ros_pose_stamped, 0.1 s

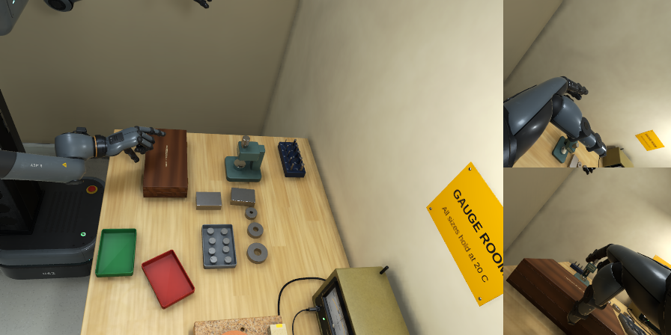R 428 -172 852, 67 19 -71, 69 19 70, 71, tips 17 -13 122, 29 105 124, 6 44 75, -13 40 67. L 538 58 1237, 53 -84 -10, -82 -54 18, 96, tips 17 13 122, 29 -106 124, 6 -107 125, -18 -107 121. Camera 482 -957 1674, 23 64 -73, 97 -13 19
right_pose: {position: {x: 0.4280, y: -0.1724, z: 0.8523}, orientation: {x: 0.560, y: 0.737, z: 0.303, w: 0.227}}
right_gripper: {position: 0.0709}
right_thumb: {thumb_x: 0.0168, thumb_y: -0.0129, thumb_z: 0.1219}
right_index: {index_x: 0.0290, index_y: 0.1049, index_z: 0.1235}
right_middle: {middle_x: 0.0056, middle_y: 0.0440, middle_z: 0.0751}
right_ring: {ring_x: -0.0131, ring_y: 0.0399, ring_z: 0.0669}
left_pose: {position: {x: 0.5380, y: 0.0575, z: 1.2371}, orientation: {x: 0.679, y: -0.296, z: 0.557, w: 0.375}}
left_gripper: {position: 0.0960}
left_thumb: {thumb_x: 0.0168, thumb_y: 0.0126, thumb_z: 0.1220}
left_index: {index_x: 0.0291, index_y: -0.1059, index_z: 0.1235}
left_middle: {middle_x: 0.0056, middle_y: -0.1069, middle_z: 0.1246}
left_ring: {ring_x: -0.0180, ring_y: -0.1070, ring_z: 0.1210}

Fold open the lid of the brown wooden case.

right_pose: {position: {x: 0.4416, y: -0.1722, z: 0.8472}, orientation: {x: 0.561, y: 0.736, z: 0.303, w: 0.228}}
right_thumb: {thumb_x: 0.0168, thumb_y: -0.0126, thumb_z: 0.1220}
right_index: {index_x: 0.0291, index_y: 0.1049, index_z: 0.1235}
right_middle: {middle_x: 0.0056, middle_y: 0.0440, middle_z: 0.0750}
right_ring: {ring_x: -0.0132, ring_y: 0.0398, ring_z: 0.0677}
left_pose: {position: {x: 0.5378, y: 0.0577, z: 1.2374}, orientation: {x: 0.679, y: -0.296, z: 0.557, w: 0.376}}
